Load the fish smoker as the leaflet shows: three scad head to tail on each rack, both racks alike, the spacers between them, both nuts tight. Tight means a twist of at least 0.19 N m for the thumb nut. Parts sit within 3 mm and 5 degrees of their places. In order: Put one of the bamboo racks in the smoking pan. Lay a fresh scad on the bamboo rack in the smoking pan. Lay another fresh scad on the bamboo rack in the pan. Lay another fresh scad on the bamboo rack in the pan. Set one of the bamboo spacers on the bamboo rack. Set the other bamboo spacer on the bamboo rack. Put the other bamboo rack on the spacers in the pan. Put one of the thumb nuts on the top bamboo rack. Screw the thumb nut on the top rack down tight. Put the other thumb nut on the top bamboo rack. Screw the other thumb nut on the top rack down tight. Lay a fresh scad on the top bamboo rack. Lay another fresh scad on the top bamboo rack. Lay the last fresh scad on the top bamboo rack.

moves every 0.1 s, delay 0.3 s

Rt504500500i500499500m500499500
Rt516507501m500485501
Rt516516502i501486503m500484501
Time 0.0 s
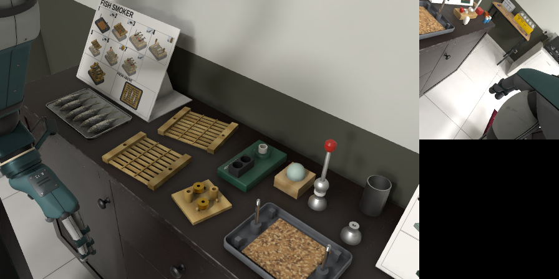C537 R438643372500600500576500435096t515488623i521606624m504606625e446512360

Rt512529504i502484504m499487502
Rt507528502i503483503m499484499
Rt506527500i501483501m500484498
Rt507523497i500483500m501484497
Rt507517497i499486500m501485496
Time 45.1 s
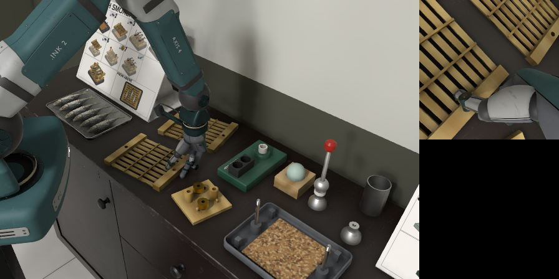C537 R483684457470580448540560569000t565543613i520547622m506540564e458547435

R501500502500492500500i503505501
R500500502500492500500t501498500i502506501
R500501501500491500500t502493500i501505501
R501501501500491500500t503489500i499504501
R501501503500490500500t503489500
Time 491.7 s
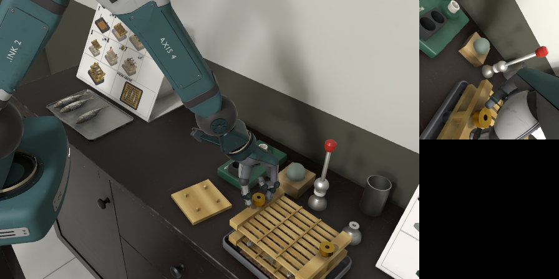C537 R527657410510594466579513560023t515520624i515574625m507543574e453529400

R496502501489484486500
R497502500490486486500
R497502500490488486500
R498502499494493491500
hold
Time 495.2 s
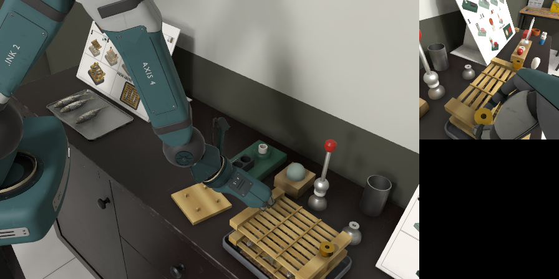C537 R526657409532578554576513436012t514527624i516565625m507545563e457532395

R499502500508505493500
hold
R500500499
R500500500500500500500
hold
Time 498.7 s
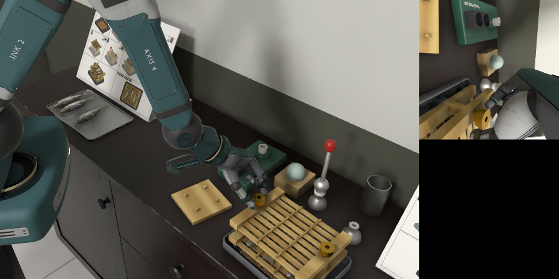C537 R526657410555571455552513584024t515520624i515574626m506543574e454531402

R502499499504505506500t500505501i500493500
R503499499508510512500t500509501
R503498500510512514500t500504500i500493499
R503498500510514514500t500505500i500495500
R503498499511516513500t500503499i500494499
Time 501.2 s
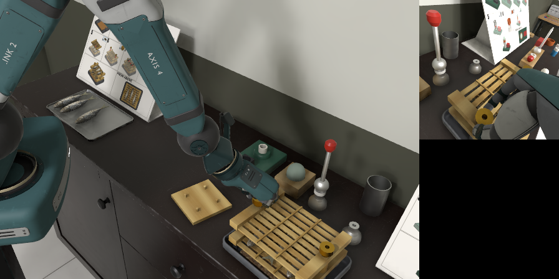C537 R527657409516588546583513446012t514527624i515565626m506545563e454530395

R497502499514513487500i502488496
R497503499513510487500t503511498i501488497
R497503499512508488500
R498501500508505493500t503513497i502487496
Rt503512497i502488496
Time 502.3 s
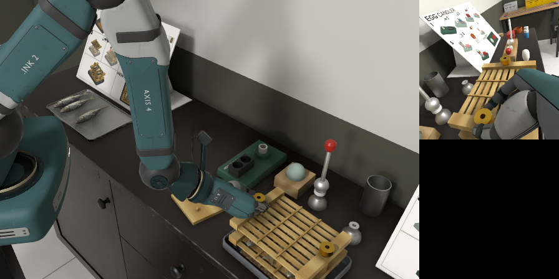C537 R526657409553559561568513428013t515527624i515565626m507545563e464538396

R504498501485487514500t500495500i500505500
R504498501484485514500t500493500i500508500m500499505
R503497501484483512500t501496500i500505500m500498507
R502497502484480511500t500498500m500499509
R503498502483478510500
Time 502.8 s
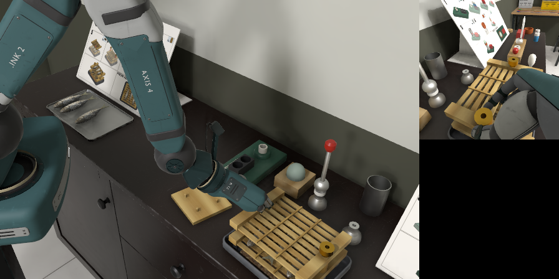C537 R527657409528581552578513438019t515523625i515569626m507545563e455531395

R503498502484477508500m500501504
R502498503484475506500
R502499503484474504500
R501500503485473502500m500500501
R501500504485473501500
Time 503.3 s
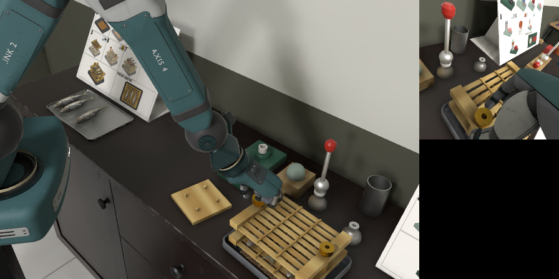C537 R527657409496596528594513470023t515520625i516573626m507543573e453529396

R500500504485472500500
R499500504485472498500
R499500504486473496500
R498500504486473495500
R497501503486474494500
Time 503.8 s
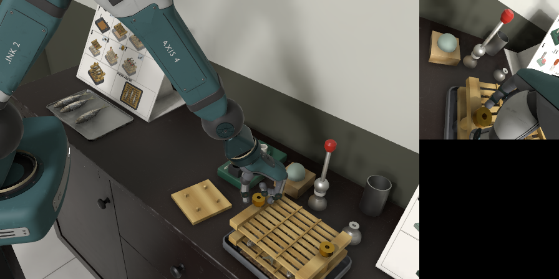C537 R527657409488599493598513518023t515520625i516573626m507543574e454530398

R497501503486475492500
R497500503487476491500
R496501502487478490500
R496501501487480488500
R496502501488481487500
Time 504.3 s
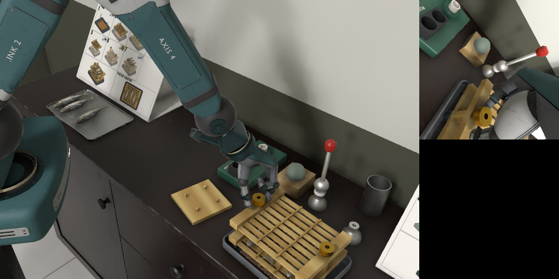C537 R526657410510594466579513560023t515520625i516573626m507543574e452529400

R496502501489483486500
R497502501490486486500
R497502500491488487500
R498502499494493491500
hold
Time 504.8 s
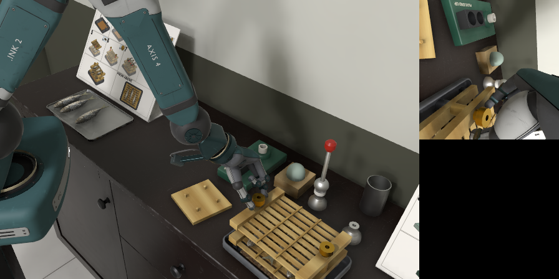C537 R526657410546577456557513581023t515520625i516573626m507543574e453530402

hold
hold
hold
R501499500504505506500t500506500i499493500
R502498500508510512500
R503498499510512514500t500506500i500493500
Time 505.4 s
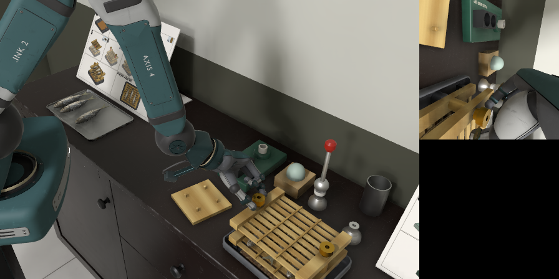C537 R526657410557568455551513585023t515520625i516573626m507543574e455531402

R503498499510514514500t500505500
R504498499511516513500t500503499i501493498
R504498499512518512500t501507498i502488497m500500498
R503499499512520511500t500502500i500496499m499500500
R503499498512521510500t500504499i500494499
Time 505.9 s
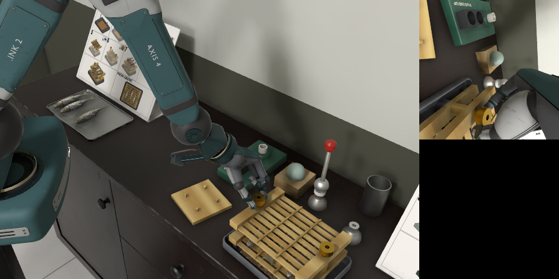C537 R526657410531585458565513575014t515527625i515568626m507543574e452529400

R503499497512522508500t501510497i501489497m500500498
R503499497513523507500t502516495i502483495m500500497
R502499497513525506500t502515496i502484495
R502499497513525505500t502515496m500500497
R501499496513525503500t502516496m500500497
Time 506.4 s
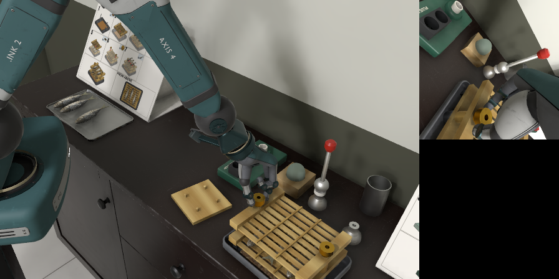C537 R527657410500596474587513547012t515528624i515566626m506544573e453530399

R500500496513526502500m500500497
R500500496514526501500t502515496m500500497
R500500496514526500500
R499500496514525498500t502513496i502487496m500500497
R499500496514525497500t502512497m500500497
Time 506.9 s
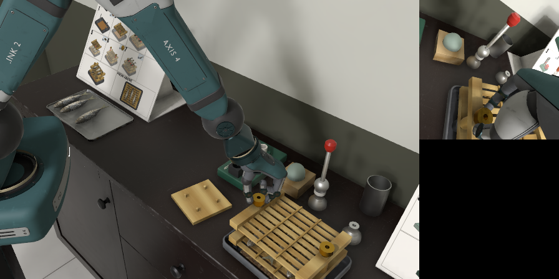C537 R527657410487599503599513504011t514528624i515565625m506544568e454530397

R498500497515524496500i502488497
R498501497515523494500t502514497m500501498
R498501497515521493500
R497501497515520491500
R497502497515518490500t503512497
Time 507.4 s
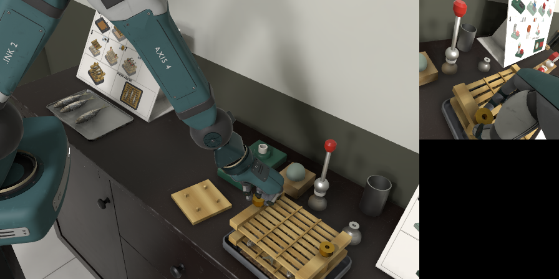C537 R527657409501594534591513462012t514528624i515565625m506544564e453530396

R497503498515516489500t503511497i501490497
R497503498515514488500t503509498i501492498
R497503498514512488500t503508498i501493498
R498503499513510488500
R498503499512508488500
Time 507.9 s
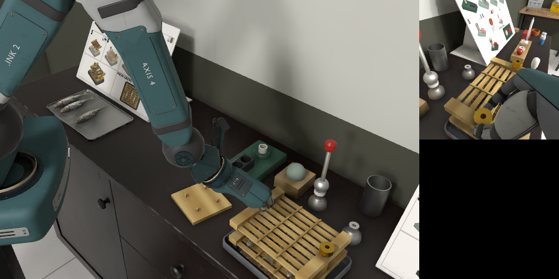C537 R526657409533578554576513436012t514527624i515565625m506545563e457532395

R499502500508505492500t503512497i501492498
Rt503515496i501490497
R500500500t503516496i502488497
hold
Rt503516496i502487497
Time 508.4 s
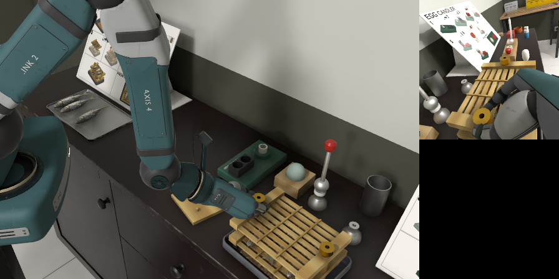C537 R526658409554558561568513428013t515527624i515565625m506545563e465539396

Rt503515496
R501499500497498503500t501507498i500494498
R503498500491494509500t500500499i500500499
R503497501487491513500t500498500i500502500
R503497501486488514500t500497500i500505500
R503497502485486514500t500494500i500508500m500499503
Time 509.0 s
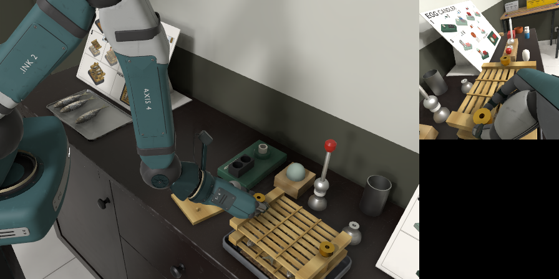C537 R526658409548565559570513430014t514526624i515564625m506545563e462536395

R503497502484484513500t500494500i500507500m500500506
R503497502484481511500t501497500m500500506
R504498502483479510500m500500506
R504499503483477509500m500499505
R503499503484476507500m500499504
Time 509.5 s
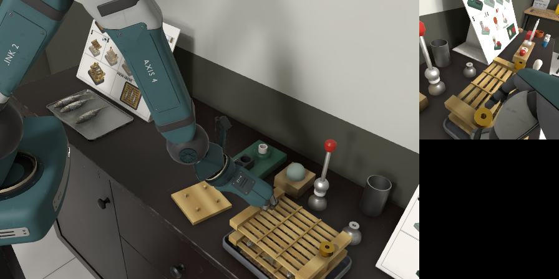C537 R527657409514588545584513448024t515520624i515573625m506544568e454530395

R502499503484475505500m500500503
R501499504485474503500
R501499505485473502500
R500500505485472500500
R500500504485472499500
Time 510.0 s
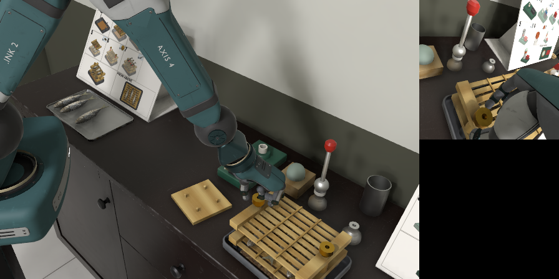C537 R527657409489598515598513487023t515520624i515574625m506544574e454530397

R499500503486472498500
R498500504486473496500
R497500504486473494500
R497501503486474493500
R497501503487475491500
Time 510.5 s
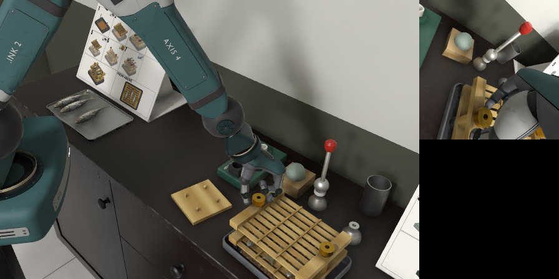C537 R527657410493598481592513536024t515520624i515574625m506544574e454530399

R496501502487477490500
R496501502487479489500
R496501501488481487500
R497502501488483486500
R497502500489484486500
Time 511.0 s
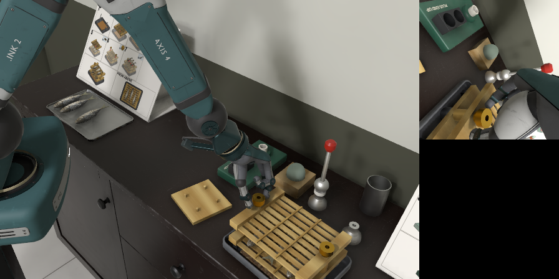C537 R526657410524588460569513571024t515520624i515574625m506544574e452529400

R497502500490487486500
R497502500492491489500
R499501500496496495500
hold
R500500499500500500500
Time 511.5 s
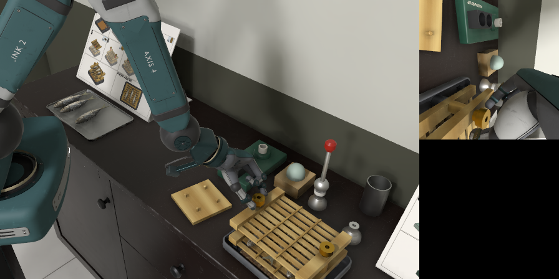C537 R526658410556570455551513585024t515520624i515574625m506544574e455531402

hold
R500500500502502503500t500505500i500496500
R502499500506507508500
R503498500509511512500i500496500
R503497500510513514500t500504500i500496500
R503497500511515514500t500504500i500496500
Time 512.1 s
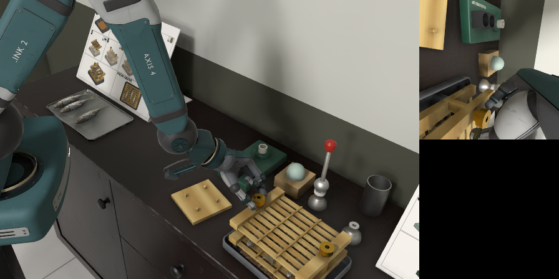C537 R526658410551574455554513583019t515523624i515571625m506544574e454531402

R503497499511517513500i500496500
R504498499512519511500t500501500i500499500
R504499499512520510500t500506498i500493498m500500498
R503499498512521509500t501512496i501488496m500500497
R503499497513523508500t502515496i502486496m500500497
